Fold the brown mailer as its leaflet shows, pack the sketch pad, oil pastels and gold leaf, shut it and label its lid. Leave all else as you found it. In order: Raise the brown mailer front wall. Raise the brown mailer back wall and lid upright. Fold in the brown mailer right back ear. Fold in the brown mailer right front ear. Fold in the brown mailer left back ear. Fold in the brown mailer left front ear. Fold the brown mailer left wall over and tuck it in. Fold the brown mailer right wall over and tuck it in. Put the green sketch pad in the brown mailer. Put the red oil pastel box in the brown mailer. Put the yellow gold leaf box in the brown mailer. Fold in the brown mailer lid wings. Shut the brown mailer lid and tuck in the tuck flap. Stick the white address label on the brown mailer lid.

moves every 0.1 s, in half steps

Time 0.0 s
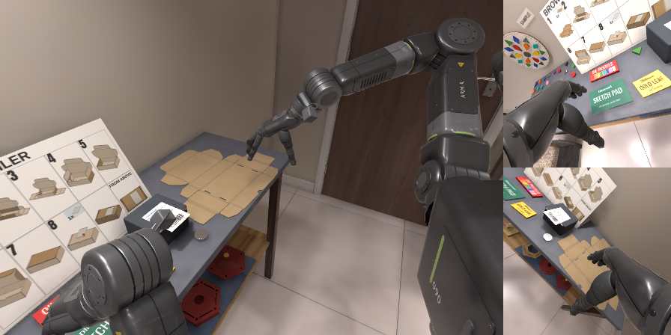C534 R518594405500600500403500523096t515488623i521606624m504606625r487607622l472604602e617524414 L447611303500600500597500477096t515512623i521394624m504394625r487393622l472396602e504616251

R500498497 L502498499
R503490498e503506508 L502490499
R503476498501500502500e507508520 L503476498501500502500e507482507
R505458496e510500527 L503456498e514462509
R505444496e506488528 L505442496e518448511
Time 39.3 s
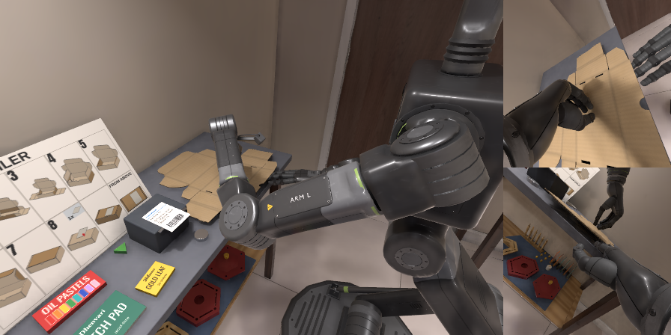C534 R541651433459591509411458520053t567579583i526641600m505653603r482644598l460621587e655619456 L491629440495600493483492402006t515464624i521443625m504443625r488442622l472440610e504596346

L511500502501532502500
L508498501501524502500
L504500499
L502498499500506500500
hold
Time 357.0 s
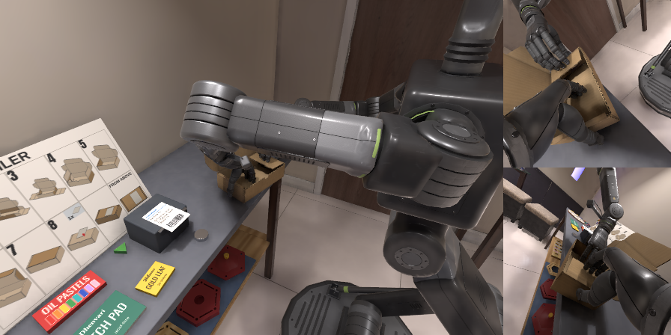C534 R523625455471590469439457434042t515518624i521576625m504575626r488576622l473578609e627593496 L497635426498600497437497422096t516508623i521394624m504394625r488393622l472396602e490542349

R496514495509500491500
R498516494510500493500
R499516496508500494500
R499520496m500501499 Lt499500500
R499520498
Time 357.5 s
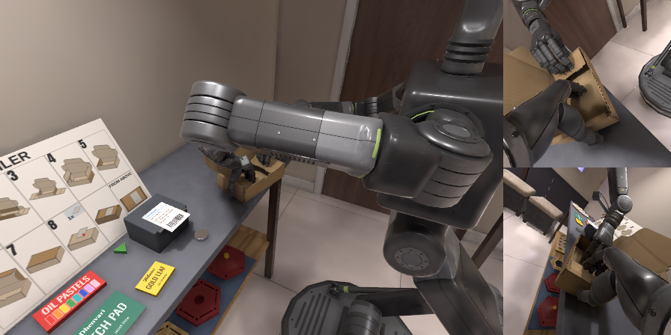C534 R523629454475593474437464432043t515518624i521576625m504575625r488576622l473578609e624593496 L497635426498600498437497422096t516508623i521394624m504394625r488393622l472396602e490542349

R502518499
R503514500
Ri500499500m500499501
hold
hold
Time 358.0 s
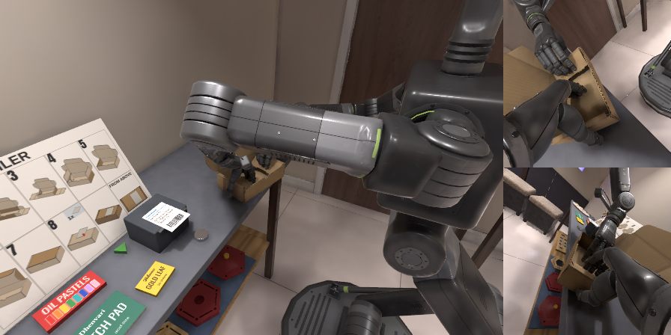C534 R523631454475593474437464432043t515518624i521576625m504576625r488576622l473578609e624594495 L497635426498600498437497422096t515508623i521394624m504394625r488393622l472396602e490542349

Lt501500500m499500501
hold
Ri500499500
Lm499500500
hold
Rm500499500
hold
Ri500499500
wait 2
Lm500500501
Ri500498500m501498499
Lt499500500
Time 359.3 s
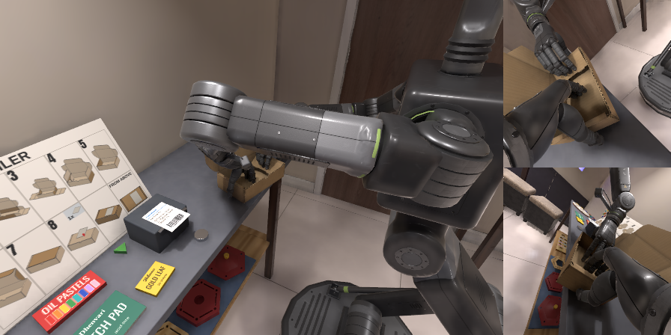C534 R523631454475593474437464432042t515518624i521575625m504575625r488576622l473578609e624594495 L497635426498600497437497422096t516508623i521394624m504394625r488393622l472396602e490542349

hold
Rm500499500
Ri500499500
Rm499499500
hold
Lt500499500
hold
hold
Rm500500501 Lt501500500
hold
Ri500500501 Lt501499500
hold
hold
Ri500499499
Rm500499499 Lm499500500
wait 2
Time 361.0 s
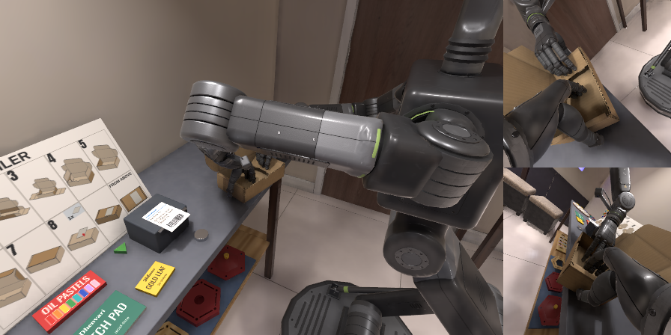C534 R523631454475593474437464432043t515518624i521576625m504575625r488576622l473578609e624594495 L497635426498600497437497422096t516508623i521394624m504394625r488393622l472396602e490542349

Lt500499501
hold
Rm501499500
Lt500499500
hold
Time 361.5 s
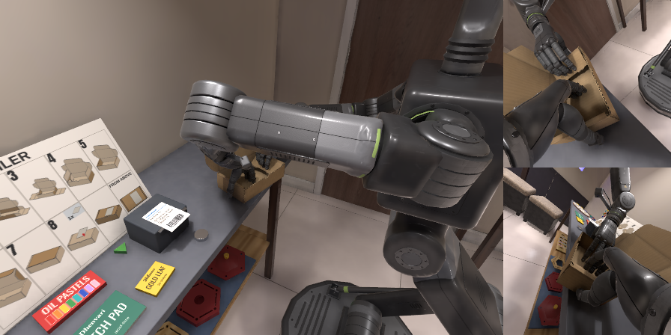C534 R523631454475593474437464432043t515518624i521576625m505576625r488576622l473578609e624594495 L497635426498600497437496422096t516508623i521394624m504393625r488393622l472396602e490542349

Rm500499500 Lm500501501
Lt499500500
Ri499498500
Lt499499500
Lt500499500
hold
Rt500503500i501499500m499500500r500497500l500498500 Lt500499500m499500501
R500500500503500498500t500505500r500495500l500496500
R502502499507500493500r500495500l500496500
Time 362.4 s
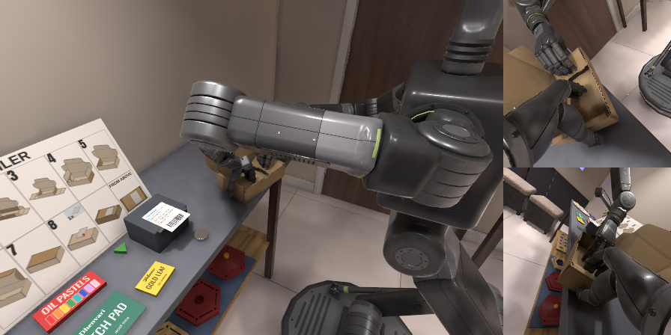C534 R523631454476594474437465431040t515520624i521575626m504576625r488573622l473575609e624594495 L497635426498600498437497422096t515508623i521394624m504394625r488393622l472396602e490542349

R503502500510500490500t500501500i500498500m500499500l500496500
R503504500513500488500t500505499i500495499m501497499r500499500 Lm500500501
R504504502515500487500t500505499m501498500r500499500
R504504502515500484500t500506499i500495499m500497500l500498500
R505502504515500484500r500498500 Lt500503501
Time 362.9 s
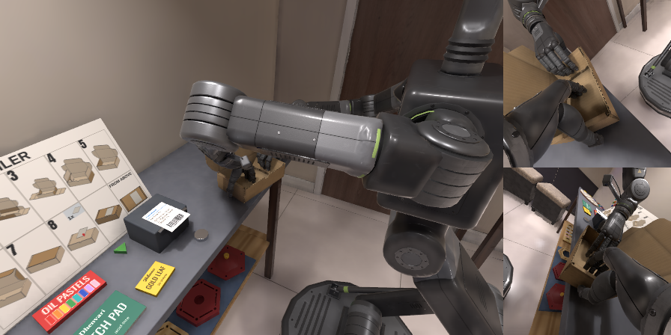C534 R524632455486598485433480428032t515526623i521573625m504573625r488572622l472571609e621591497 L497635426498600498437497422096t515508623i521394624m504393626r488393622l472396602e490542349

R505502504515500487500r500499500l500498500
R502502503512500489500t500502500i500496500m500498500r500499500l500498500 Lt500503500
R504502502509500491500t500502500i500496500m500498500r500499500 Lt500502499m500503501
Rt500502500i500496500m500498500
Rt500502500i500496500m500498500r500499500l500498500
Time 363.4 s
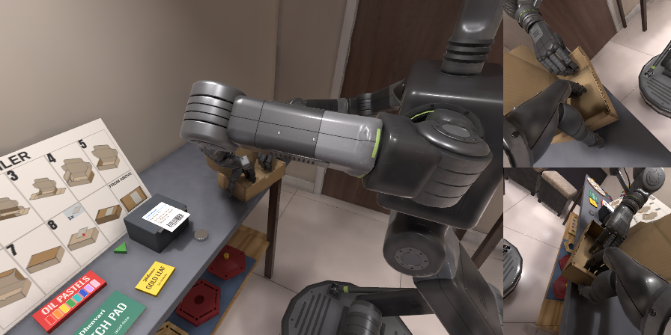C534 R525633456493599492432490427026t516529623i521570625m504571625r488570622l472569609e617590498 L497635427498600498437497422096t515512623i521394624m504392625r488393622l472396602e490542349

R500500500t500502500m500497500r500499500 Lm499504501
Rt500503499i500495499r500499500l500498500
Rt500504499i499494499m500497499r500499500l500498500 Lt500500501m499505501
Rt500505499m500497499r500498500
hold
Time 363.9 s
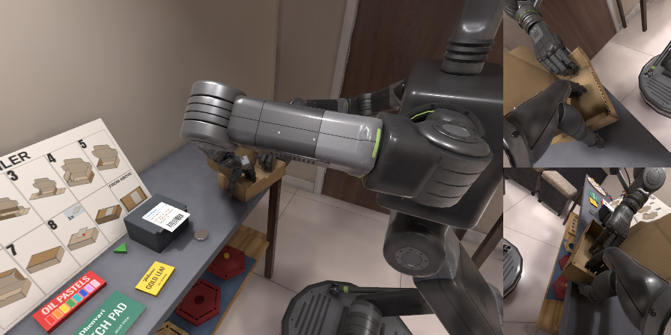C534 R525633456493599492432490427021t516532623i521567625m504568625r488568622l472566609e617590498 L497635427498600498437497422096t515513623i521394624m504392625r488393622l472396602e490542349

Rt500505499i500495499m500498500l500499500
Rm500498500r500498500 Lm500505500
Rt500505499i500495499m500498500l500498500
Rm500498500 Lm500506501
Rr500498499 Lt500499500
Rt500506499i500495499
Rm500498499r500499500
Rl500499500 Lm500507502
Rt500507498i500495499m500497499
Lm501507502
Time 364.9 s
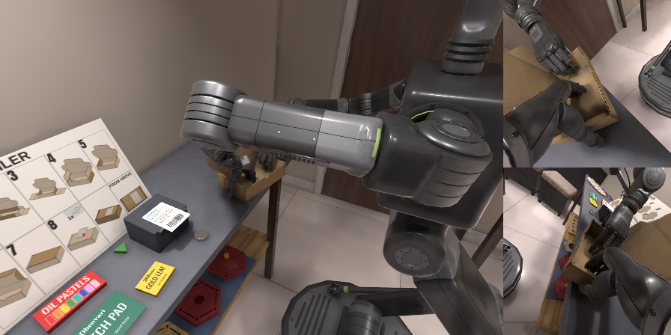C534 R525633457493599492432490427018t516532623i521566625m504566625r488566622l472563609e617590498 L497635427498600497437497422096t515512623i521394624m504393625r488393622l472396602e490542349

hold
R500498497
hold
hold
Lm500507501
hold
Lm500508502
hold
hold
hold
hold
hold
hold
hold
hold
hold
Lm500508501
hold
hold
hold
hold
hold
hold
hold
hold
hold
hold
Lm500507501
hold
Rm500498500r500499500
hold
Lm500506502
hold
hold
hold
hold
hold
hold
hold
hold
hold
Lm500506501
hold
hold
hold
hold
hold
hold
hold
hold
hold
Lm500505501
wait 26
Lm500505502
hold
hold
hold
Lm500505501
hold
hold
hold
hold
hold
hold
hold
hold
hold
Lm500504500
hold
hold
Lm500505501
hold
hold
Lm500505502
hold
hold
R502500499
R502500499502500499500t501514496i499492498m500496499r500497499l500499500
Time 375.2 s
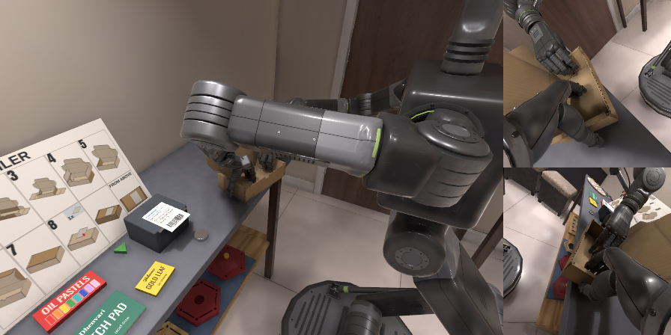C534 R525633457493599492432490427018t516532623i521565625m504566625r488565622l472563609e617590498 L497635427498600498437497422096t515512623i521394624m504394625r488393622l472396602e490542349

R502502499t502522492i499487497m501494498
R502504499t502522491i499487496r500496499
R502504499502500499500t502522491i500486496m500493498
Rl501499500
Rl501498499
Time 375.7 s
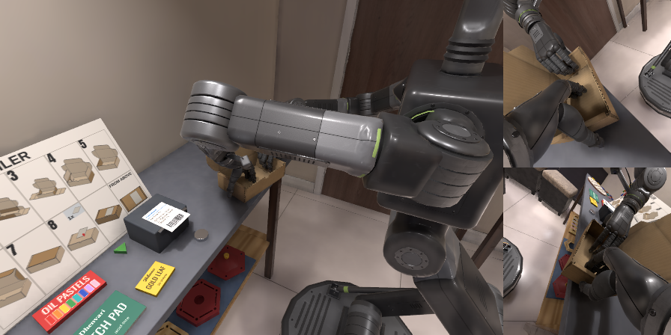C534 R525633457493600493432491427016t516534623i522565626m504565625r487565622l472562610e617590498 L497635427498600498437497422096t515512623i521394624m504393625r488393622l472396602e490542349

hold
hold
hold
Rt502522491l499500500
hold
hold
hold
hold
hold
hold
Lm500506501
hold
hold
hold
hold
hold
Lm501505502
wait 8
Lm500505500
hold
hold
hold
hold
hold
Lm500506502
hold
hold
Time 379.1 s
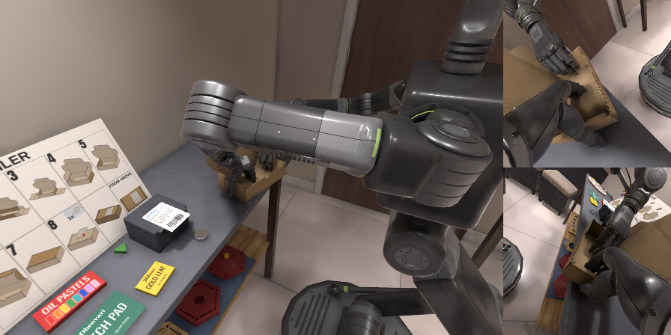C534 R525633457493600493433490427016t516534623i522565626m504565625r487565622l472562609e617590498 L497635427498600498437497422096t515512623i521394624m504394625r488393622l472396602e490542349

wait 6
Rt501522491i499486495m501493497l501499500
hold
hold
hold
hold
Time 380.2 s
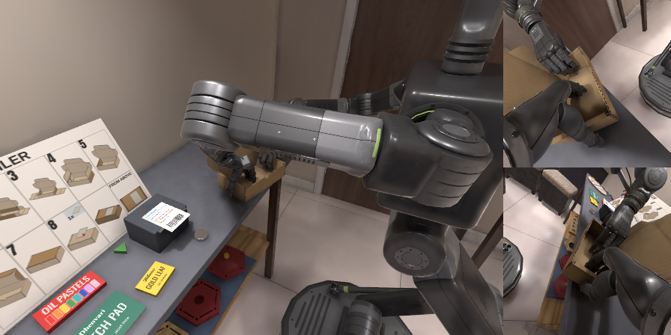C534 R525633457494600493432491427014t516534623i521563625m504564625r487564621l473561609e617590498 L497635427498600498437497422096t515512623i521394624m504394625r488393622l472396602e490542349

hold
hold
hold
hold
hold
Lm501505501
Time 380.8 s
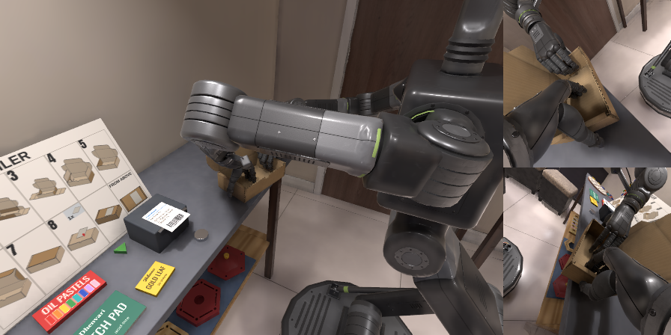C534 R525633457494600493432491427014t516534623i521563625m504564624r487564621l473561609e617590498 L497635427498600498437497422096t515512623i521394624m504394625r488393622l472396602e490542349

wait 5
Rt502521492m500495499r501497499l499500500
hold
hold
R500500497 Lm500505502
R500498497
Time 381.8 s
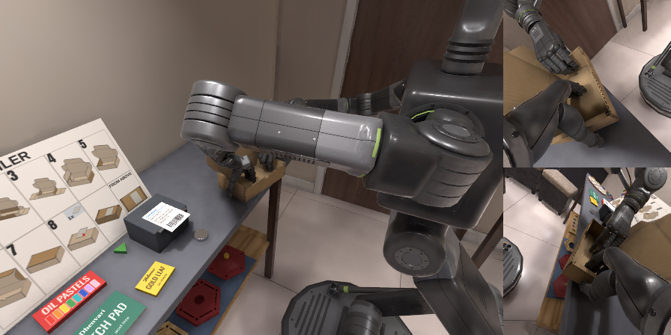C534 R525633457494600493432491427014t516535623i521563625m504564625r488563621l472562609e617590498 L497635427498600498437497422096t515512623i521394624m504394625r488393622l472396602e490542349

R500496497
R500494497
R500492497t502522491m500495498l501498500 Lm500505501
R499490496
R498488497
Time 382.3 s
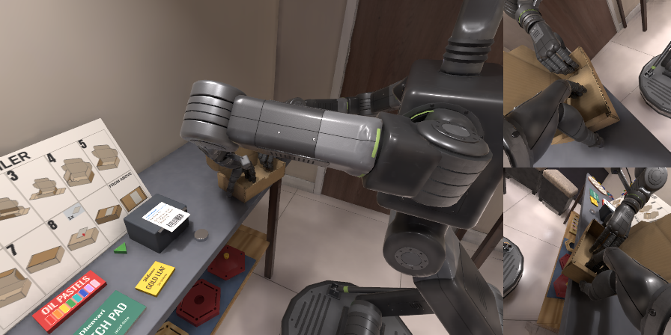C534 R525633457494600493432491427012t516536623i521562625m504563625r488563621l472561609e617589498 L497635427498600498437497422096t515512623i521394624m505394626r488393622l472396602e490542349

hold
Lm499504501
Lm499503501
hold
hold
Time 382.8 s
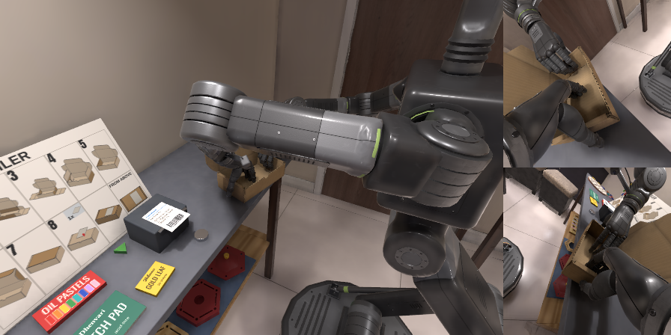C534 R525632457494600493432491427011t516536623i521561624m504562624r488562621l472561609e617589498 L497635427498600498437497422096t515512623i521394624m504395625r488393622l472396602e490542349

hold
Rt502522491i499489497m500495499l500498500
hold
Lt500499500m500502501
Lt500497500
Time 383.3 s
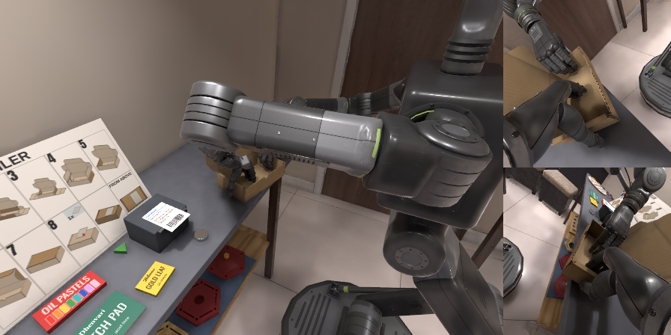C534 R525632457494600493432491427010t516536623i521561625m504562625r488562621l472560610e617589498 L497635427498600498437497422096t515512623i521394624m504395625r488393622l472396602e490542349

Lt501496501
hold
hold
Lm499502501
Lt500499500
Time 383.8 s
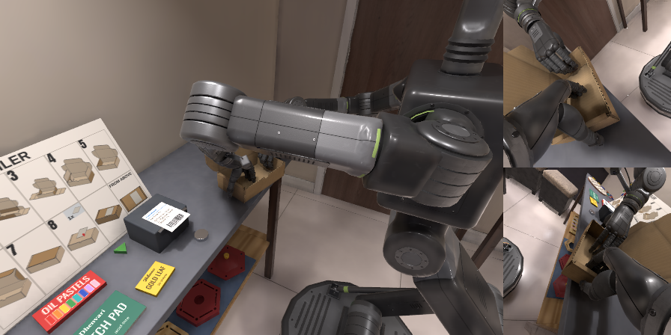C534 R525632457494600493433491427010t516536623i521560625m504561625r488562621l472560610e617589498 L497635427498600498437497422096t516509623i521394624m504394625r488393622l472396602e490542349

Lt500499500m499501501
hold
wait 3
Rr499500500
hold
hold
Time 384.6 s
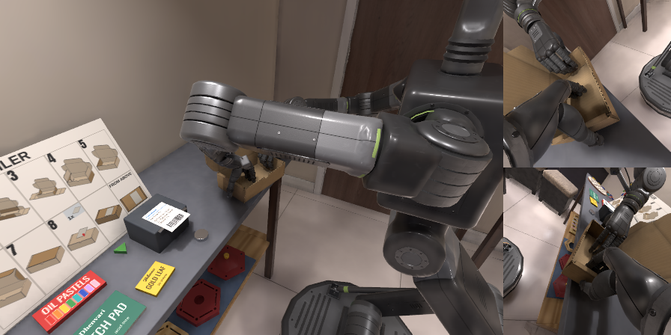C534 R525632457494600493432491427009t516536623i521560625m504561625r487562621l472560610e617589498 L497635427498600498437497422096t516508623i521394624m504394625r488393622l472396602e490542348

Lt500499501
Rr500499500
Lt500499500
Lm500500501
hold
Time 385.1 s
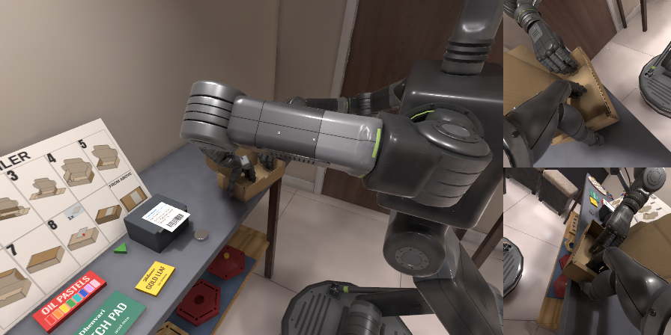C534 R525632457494600493432491427009t516536623i521560625m504561625r487561621l472560610e617589498 L497635427498600498437497422096t516508623i521394624m504394625r488393622l472396602e490542348

Rr500498500l500498499
Rm500497499
hold
Ri500491497r501498499 Lm499500501
hold
